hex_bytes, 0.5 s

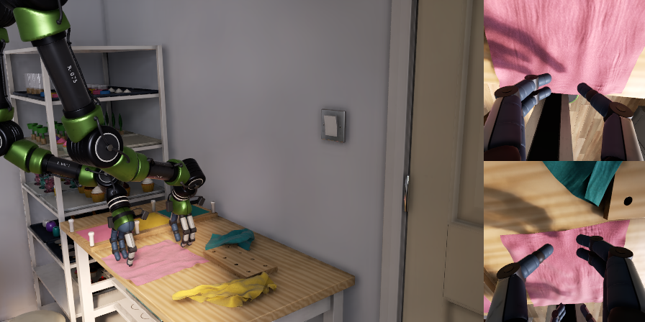R -205 559 1429, 0 100 0, 61 0 -80, 35, tips 0 -26 145, 12 26 146, -12 26 146. L -356 565 1309, 0 100 -1, 61 0 -79, 39, tips 0 29 145, 12 -28 146, -12 -28 146. Base. Camera 1383, -1 21 98, 100 3 0

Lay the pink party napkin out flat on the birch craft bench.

7FF7FD8177F87FB7F6AE58008008008008008008008008007FD7FA8067FB7FF7E5AEB800800800800800800800800800800800800
